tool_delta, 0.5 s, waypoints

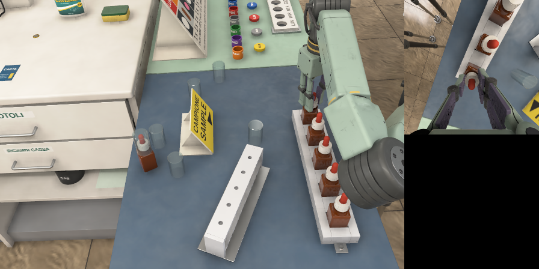R 228 619 711, 0 100 0, -91 0 -41, 25. Base. Camera 715, -6 71 70, 100 8 0

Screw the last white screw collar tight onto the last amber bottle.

R500500500500499511513
